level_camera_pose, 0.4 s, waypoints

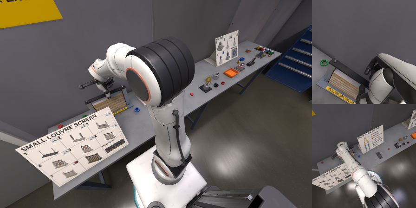R -340 570 537, 0 100 0, -55 0 83, 24, tips 24 34 155, 24 98 157, 9 62 105, -14 57 94, -30 55 84. Base. Head -34 52. Camera 778, 0 79 62, 100 0 0
R415643384500600500445500583024t500500500i500500500m500500500r500500500l500500500 B500500500 E500500

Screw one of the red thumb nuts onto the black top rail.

R425632385500600500444500583024r500500499
